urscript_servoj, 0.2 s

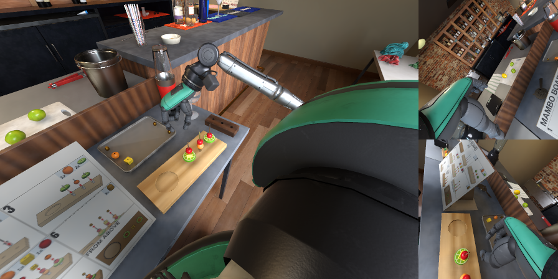R joints 25 64 -12 120 92 -81 -22, 392 -227 181, -8 2 -100, 50 86 -2, 14, tips 15 26 124, 16 67 125, 7 43 73, -10 39 64, -22 40 58. L joints 84 121 -39 123 115 -67 -7, 319 422 454, 35 10 -93, -91 28 -31, 96, tips 15 12 123, 21 -106 124, 4 -106 125, -13 -107 122, -28 -104 102. Torso joints 332. Base. Head -43 46. Camera 78 -55 508, 48 -47 -74, -68 -73 3
servoj([0.4338, 1.1175, -0.2126, 2.0930, 1.6109, -1.4055, -0.3753]) # right
rq_move(218) # right
set_thumb([0.015, 0.026, 0.124]) # right
set_index([0.016, 0.067, 0.125]) # right
set_middle([0.007, 0.043, 0.073]) # right
set_ring([-0.010, 0.039, 0.064]) # right
set_little([-0.022, 0.040, 0.058]) # right
servoj([1.4594, 2.1159, -0.6777, 2.1403, 2.0062, -1.1626, -0.1204]) # left
rq_move(0) # left
set_thumb([0.015, 0.012, 0.123]) # left
set_index([0.021, -0.106, 0.124]) # left
set_middle([0.004, -0.106, 0.125]) # left
set_ring([-0.013, -0.107, 0.122]) # left
set_little([-0.028, -0.104, 0.102]) # left
set_torso([0.332])
set_base([0.000, 0.000, 0.0000])
set_head([-0.7463, 0.7977])

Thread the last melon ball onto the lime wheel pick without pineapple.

servoj([0.6856, 0.9744, -0.4017, 2.0170, 1.4257, -1.4686, -0.1438]) # right
rq_move(217) # right
set_index([0.015, 0.067, 0.125]) # right
set_middle([0.007, 0.043, 0.074]) # right
set_ring([-0.010, 0.040, 0.065]) # right
set_little([-0.021, 0.040, 0.058]) # right
servoj([1.4601, 2.1164, -0.6796, 2.1391, 2.0073, -1.1622, -0.1224]) # left
set_base([0.000, 0.000, 0.0003])
